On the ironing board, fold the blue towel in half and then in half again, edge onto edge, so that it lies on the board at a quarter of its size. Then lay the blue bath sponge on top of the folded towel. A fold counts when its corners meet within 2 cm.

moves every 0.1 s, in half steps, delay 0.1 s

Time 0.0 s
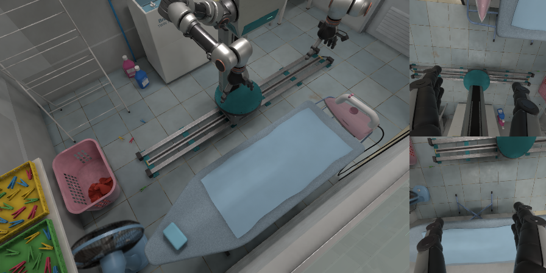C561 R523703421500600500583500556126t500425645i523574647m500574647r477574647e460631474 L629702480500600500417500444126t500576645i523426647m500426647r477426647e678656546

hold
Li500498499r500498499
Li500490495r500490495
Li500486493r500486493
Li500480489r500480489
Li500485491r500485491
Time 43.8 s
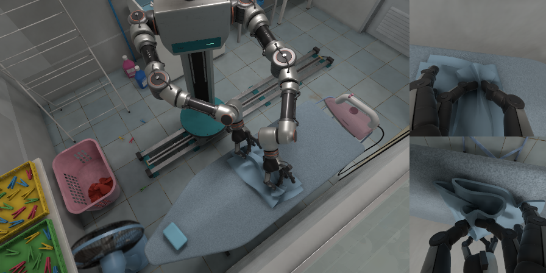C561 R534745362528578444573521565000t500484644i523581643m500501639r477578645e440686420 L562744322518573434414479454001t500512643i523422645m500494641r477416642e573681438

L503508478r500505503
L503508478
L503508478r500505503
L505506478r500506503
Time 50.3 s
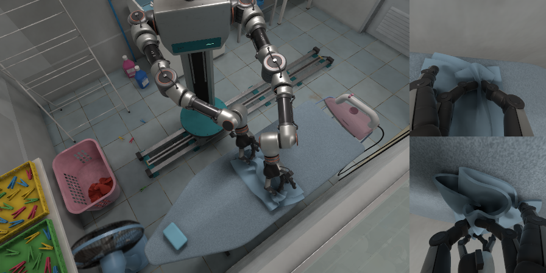C561 R538745355527578444572522565000t500484644i523579644m500501639r477578645e448686423 L562744317518573434414479454001t500512643i523422645m500494641r477415641e563684435

R497474510 L501474504r500504503
R496474516 L503474506r500503502
R496478518 L503482506
R499488510 L504490502
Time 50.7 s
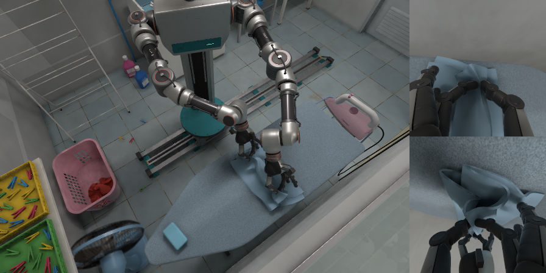C561 R537739357527578443572522565000t500484644i523578645m500501639r477578645e445683421 L563739317517572433414478455001t500512643i523422645m500494641r477421645e568681436

hold
Lr500501500
hold
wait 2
L498500500
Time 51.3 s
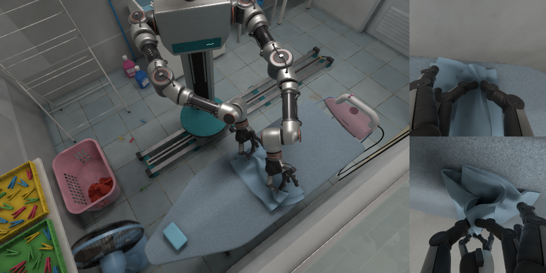C561 R537738358527578443572522565000t500484644i523578645m500501639r477578645e444682421 L563738318517572433414478455001t500512643i523422645m500494641r477423645e569680437

hold
hold
hold
R506500487 L510494499496500498500
R514502474 L518490500492498497500
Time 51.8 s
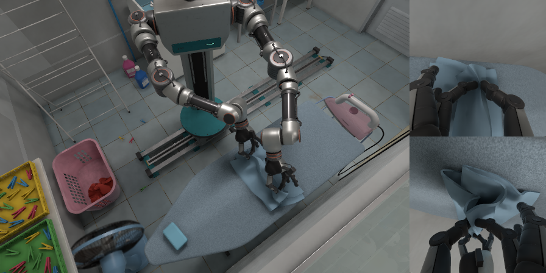C561 R537738358527578443572522565000t500484644i523578645m500501639r477578645e444682421 L563738318517572433414478455001t500512643i523422645m500494641r477423645e569680436

R516510472 L520498501
R515518476 L520506501
R510516481 L512508500
R504512488 L506506499
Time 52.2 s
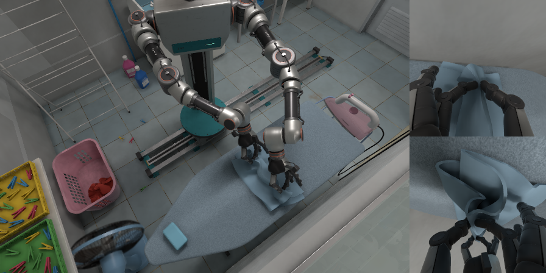C561 R540740352527578444572522565000t500484644i523578645m500501639r477578645e452684425 L567737318518570431414478455001t500512643i523422645m500494641r477423645e572679438

R501512494
R500516498
R502516500
R500514502
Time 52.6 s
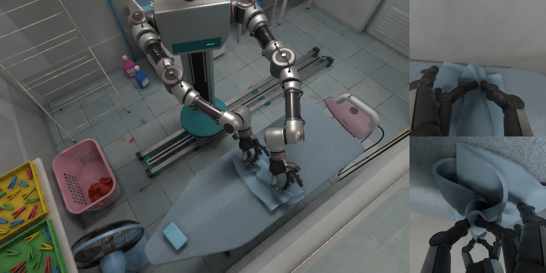C561 R541743351527578443572522565000t500484644i523578645m500501639r477578645e454685426 L568738317518570431414478455001t500512643i523422645m500494641r477423645e572680438

R497510508 L500502502
R493508511 L498502504
R492506515 L498502504
R490506519 L495500505
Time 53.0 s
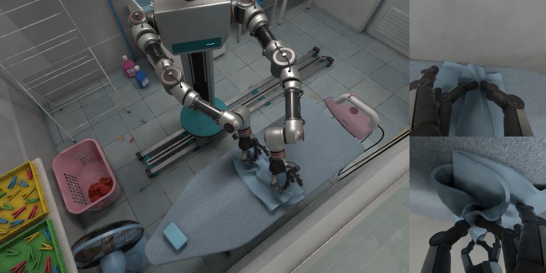C561 R540744352528578443573522565000t500484644i523576646m500501639r477578645e452686425 L568738318518570431414478455001t500512643i523422645m500494641r477423645e573679438

R490506519 L495500505
R490506519 L497500506
R490506519500498502500 L497500506
R490504517 L498500504
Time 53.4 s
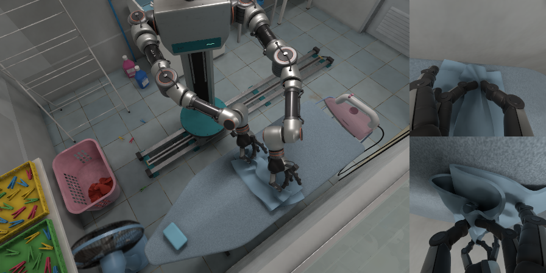C561 R539744355528577443573521565000t500484644i523575646m500501639r477578645e447686423 L566738319518570431414478455001t500512643i523422645m500494641r477423645e574679438

R493494511 L498500502
R495484505 L498500502
R499474506 L497500506
R502472512 L494500511
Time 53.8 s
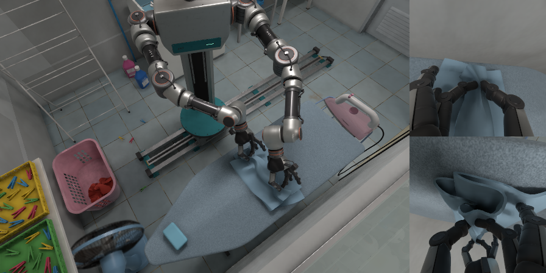C561 R537744358528578443573521565000t500484644i523577646m500501639r477578645e444685421 L566738320518570431414478455001t500512643i523422645m500494641r477423645e575678439

R501482510
hold
L500502500
R500500498
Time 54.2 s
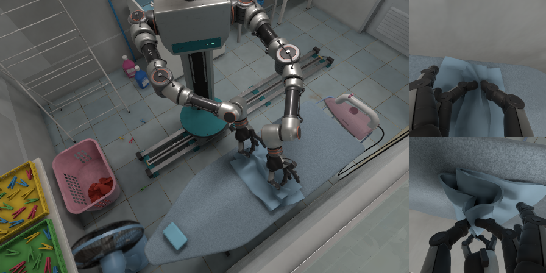C561 R537739360528578443572522565000t500484644i523577645m500501639r477578645e443682420 L565738322518570431414478455001t500512643i523422645m500494641r477423645e577677439

hold
hold
hold
R500476502500500498500 L498476500502500498500
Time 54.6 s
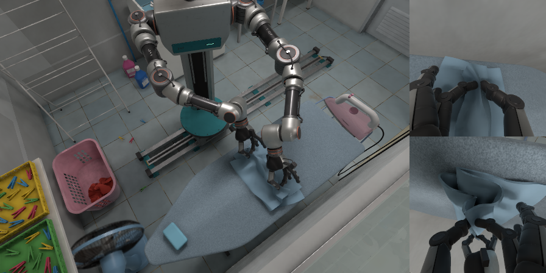C561 R537739360528578443572522565000t500484644i523577645m500501639r477578645e443682421 L565738321518570431414478455001t500512643i523422645m500494641r477423645e577677439

R499450506501502496500 L498450498504500497500
R497426510501502494500 L498426498504502497500
R496410512503502494500 L498410500506502497500
R502402514503502494500 L502402502509500495500
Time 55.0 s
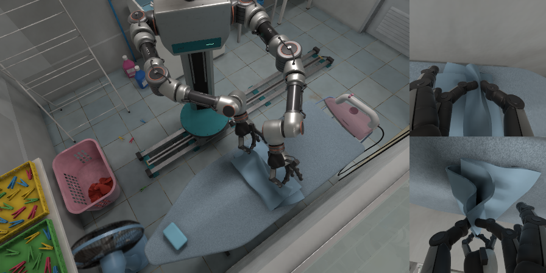C561 R537729361529577443574520565000t500484644i523577645m500501639r477578645e441677419 L565729321519571432413480455001t500512643i523422645m500494641r477423645e577672439

R508398517503502492500 L509400505509500495500
R517398522506502489500 L521400511509500493500
R529400526508502487500 L530400518509500489500
R540406531510502487500 L537404525512500485500
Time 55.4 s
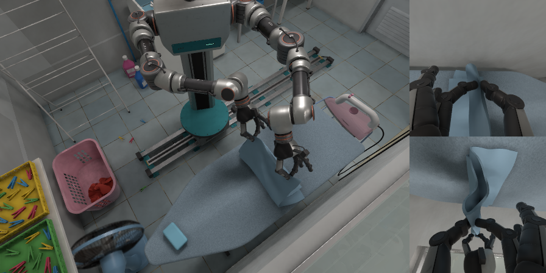C561 R539704365534577446576511564000t500484644i523577645m500501639r477578645e439667419 L568704323523575438412488454001t500512643i523422645m500494641r477423645e576661440

R546410534510500485500 L545410530512500485500
R550412535510500483500 L550414533510500485500
R552414533510500485500 L552416533510500485500
R552418535508500485500 L552416535510500485500
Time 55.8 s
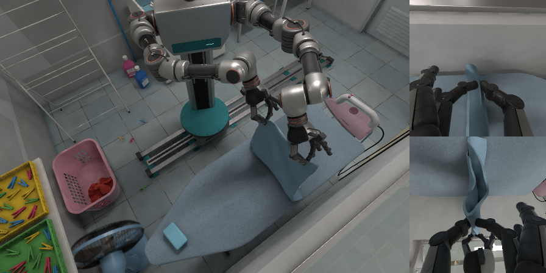C561 R550684373542577452577498564000t500484644i523577645m500501639r477578645e446658422 L578684330531576444411502454001t500512643i523422645m500494642r477423645e578650443

R550420535508500485500 L550420535510500485500
R541432527508500487500m500472482 L543432528508498487500
R533448522505500491500 L532446520507498489500
R523464513503500492500 L521464513505500493500
